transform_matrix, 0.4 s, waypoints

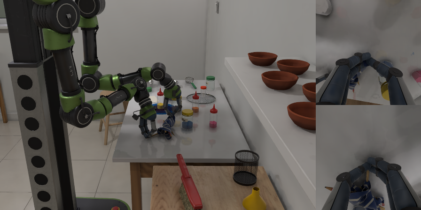R 357 46 17, 1 1 -100, -76 65 0, 0, tips 0 -3 144, 12 6 146, -12 6 146. L 463 212 55, 0 -9 -100, 97 25 -2, 0, tips 0 4 142, 12 -3 144, -12 -6 145. Base. Camera 507 -1347 728, -7 93 -37, 100 7 -1
right matrix: -0.652 -0.758 0.007 0.357 -0.758 0.652 0.006 0.046 -0.009 -0.001 -1.000 0.017; gripper: 0.000; thumb: 0.000 -0.003 0.144; index: 0.012 0.006 0.146; middle: -0.012 0.006 0.146
left matrix: -0.252 0.968 0.004 0.463 0.964 0.251 -0.091 0.212 -0.089 -0.020 -0.996 0.055; gripper: 0.000; thumb: 0.000 0.004 0.142; index: 0.012 -0.003 0.144; middle: -0.012 -0.006 0.145
base: 0.000 0.000 0.000

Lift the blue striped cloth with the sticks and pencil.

right matrix: -0.636 -0.771 0.001 0.347 -0.771 0.636 -0.001 0.033 0.000 -0.001 -1.000 0.013; thumb: 0.000 0.001 0.143; index: 0.012 0.003 0.145; middle: -0.012 0.001 0.145
left matrix: -0.252 0.968 0.004 0.463 0.964 0.251 -0.091 0.212 -0.089 -0.019 -0.996 0.055; thumb: 0.000 -0.001 0.140; index: 0.012 0.000 0.143; middle: -0.012 0.001 0.142
